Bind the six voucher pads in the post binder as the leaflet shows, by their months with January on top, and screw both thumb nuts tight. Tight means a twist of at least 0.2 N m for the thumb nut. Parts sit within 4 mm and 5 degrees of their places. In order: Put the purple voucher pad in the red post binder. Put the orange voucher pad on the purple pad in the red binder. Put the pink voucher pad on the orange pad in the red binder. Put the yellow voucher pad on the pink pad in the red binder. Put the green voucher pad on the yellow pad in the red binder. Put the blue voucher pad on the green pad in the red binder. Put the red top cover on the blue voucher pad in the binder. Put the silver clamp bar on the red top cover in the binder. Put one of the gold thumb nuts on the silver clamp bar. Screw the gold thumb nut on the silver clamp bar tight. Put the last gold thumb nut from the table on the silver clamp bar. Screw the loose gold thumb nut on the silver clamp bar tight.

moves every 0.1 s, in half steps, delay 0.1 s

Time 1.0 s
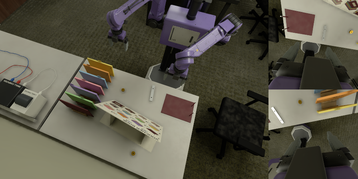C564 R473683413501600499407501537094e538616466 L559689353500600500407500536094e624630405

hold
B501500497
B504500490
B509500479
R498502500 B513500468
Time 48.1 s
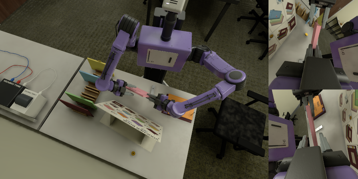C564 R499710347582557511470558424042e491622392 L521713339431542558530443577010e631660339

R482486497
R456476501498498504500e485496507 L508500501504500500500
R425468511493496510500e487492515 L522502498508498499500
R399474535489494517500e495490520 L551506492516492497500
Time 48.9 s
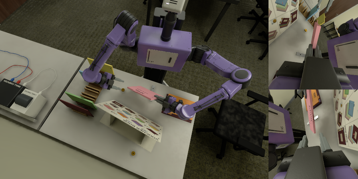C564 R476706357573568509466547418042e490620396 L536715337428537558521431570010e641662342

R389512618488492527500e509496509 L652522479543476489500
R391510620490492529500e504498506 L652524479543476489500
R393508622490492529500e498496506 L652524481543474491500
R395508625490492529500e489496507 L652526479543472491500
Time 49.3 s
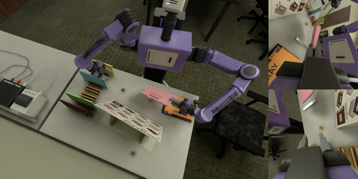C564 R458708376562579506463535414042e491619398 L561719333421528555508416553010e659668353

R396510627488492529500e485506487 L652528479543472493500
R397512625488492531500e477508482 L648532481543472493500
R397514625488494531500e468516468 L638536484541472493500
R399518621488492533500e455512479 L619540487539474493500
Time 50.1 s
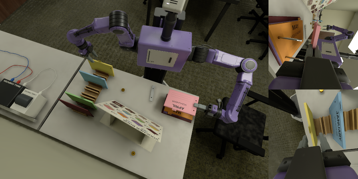C564 R425713414532595495462508408042e479620396 L602730328409514538490401512010e677685378

R485514517 L514526499512492499500
L506522498506496500500
hold
hold
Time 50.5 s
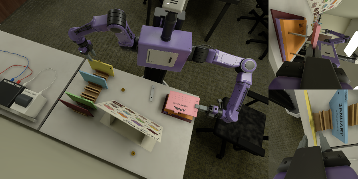C564 R422716417525596492464502407042e477619398 L604734328407513534488401505010e677687380

hold
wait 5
L500498502
L500496502
hold
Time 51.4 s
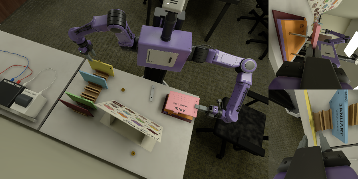C564 R422716417525596492464502407042e477620398 L604734328407513534488401505010e677686379

hold
hold
hold
L504498502502500502500
L508500505
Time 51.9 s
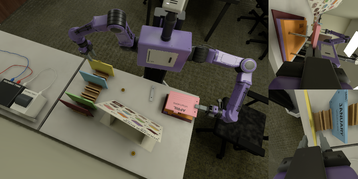C564 R422716417525596492464502407042e477620398 L604734328407513534488401505010e677687380

L508504505
L506510502
L502512502
L498514502
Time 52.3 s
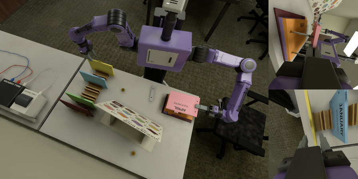C564 R422716417525596492464502407042e477620398 L605735329407513535488401504010e677687380

L498514502
L496520502
L500494498
hold
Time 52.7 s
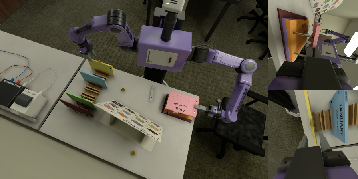C564 R422716417525596492464502407042e477620398 L605737329407513534488401504010e677686378

hold
hold
hold
L500500500
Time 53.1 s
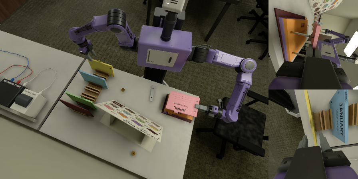C564 R422716417525596492464502407042e477620398 L605735329407513534488401504010e677686379

L498498502
L498496506502500504500
hold
L500500504
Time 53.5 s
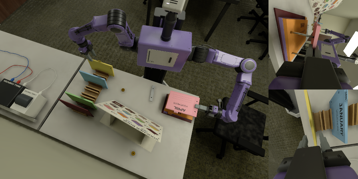C564 R422716417525596492464502407042e477620398 L605735329407512535489401504010e677687379

L500504502
L498508502
L498510502
L498514502
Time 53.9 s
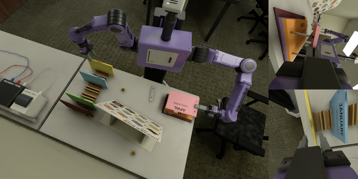C564 R422716417525596492464502407042e477620398 L605735329407511534490401504010e677686379

L498518504
L498512502
L498512504
L498512502
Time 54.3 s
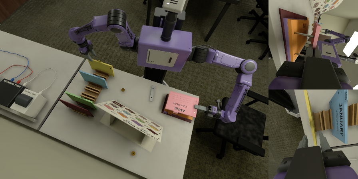C564 R422716417525596492464502407042e477620398 L605738329407511534489401504010e676685377

L498514502
L498516502
L498516502500500502500
L498512502
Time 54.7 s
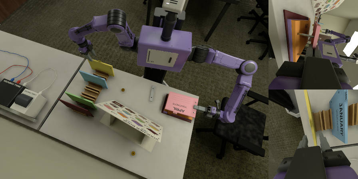C564 R422716417525596492464502407042e477620398 L605741329407511534489401504010e676684375

L498512502502500504500
L498512502
L498514502
L498514502502500502500
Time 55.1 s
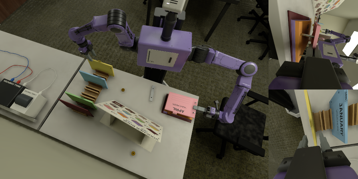C564 R422716417525596492464502407042e477620398 L605743329407510534491400503010e674684372

L498512502502500504500
L498512502
L498512502
L498512502502500504500
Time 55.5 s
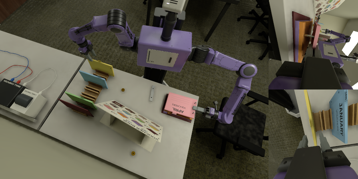C564 R422716417525596492464502407042e477620398 L605745329406508534492400503010e673683370

L498512500
L498510500
hold
L498502502500500502514
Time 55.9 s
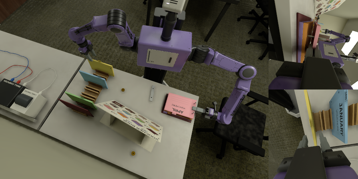C564 R422716417525596492464502407042e477620398 L605748329406507534493400502010e672683367

L500500502500500502504
hold
hold
hold
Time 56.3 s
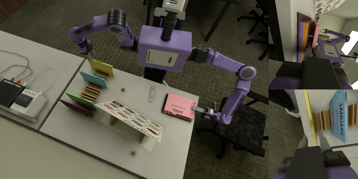C564 R422716417525596492464502407042e477620398 L605748329406507534494400502014e671684367

hold
R502508500 L508498497
R506520498 L517498493
R510536497 L527498490
R514548495 L533498488
R512548495 L537498487
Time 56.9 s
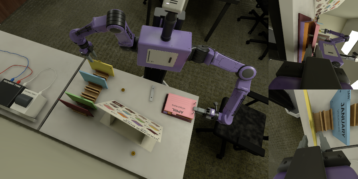C564 R423719416525596492464502407042e476620398 L607748328406507534494400502014e671684366

R510538497500500500460e485508491 L537496487
R504522498500500500460 L535488489494504502500
R502510498500500500478 L527474494486508503500
L512450501475516506500
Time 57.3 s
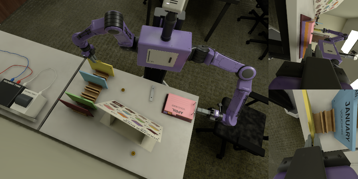C564 R424725416525596492464502407010e473621397 L613746326406507535494400504014e671684366

L491426509469522510500
L464410519465526511500
R502504500 L440406526465530513500
R502492500 L416412530465528511500
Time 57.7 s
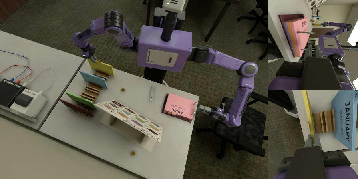C564 R424725416525596492464502407010e473621397 L612735328411509544501402521014e673682370

R504476498 L399422531469528512504
R508444495504504494500 L388434530471524510500
R521420486507508486500e546492497 L380446529473524510506
R551422462512514471500e549498486 L371458531475520508500
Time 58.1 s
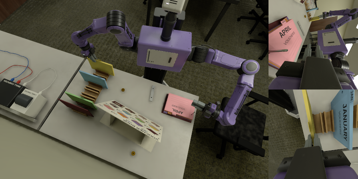C564 R425720415526596493463503407010e476620397 L595722333418513556511408538024e673680371

R583442434517520459500e548506477 L365464530475520508508
R607464412520522451500e546508477 L363468532477518506500
R616476402520522449500e541506485 L361468532475516506506
R620482401520522449500e533502494 L361468532475516508500
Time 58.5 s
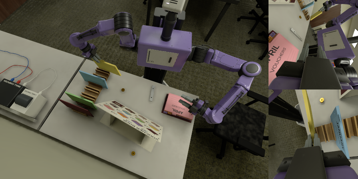C564 R438711404546589498456520413009e485620394 L573716337425518564520415549038e666672361

R621486403518520449500e522500502 L359468534475514508504
R617488408518520451500e513496509 L359468536475514508500
R606490416515518455500e503494514 L361470536475512508500
R583490432513514465500e495492514 L361470538473512508500
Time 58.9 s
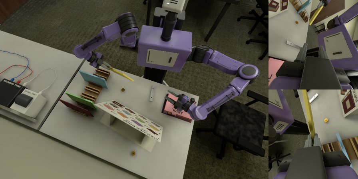C564 R458709389568573500455542421009e490621393 L550710343430525567529424558042e654665350

R560492452510510475500e491494511 L363470538473510510500
R534494474505506484500e491496507 L361470540473510510500
R515496489 L361472540473508510500
L363474540473508510500
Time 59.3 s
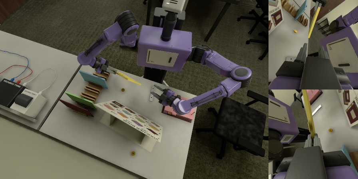C564 R468708381577564500457552427009e490620395 L527705349434532568537435566042e638659342

L371476539475506510500
L395482530481506509500
L424486522487502507500
L457492511
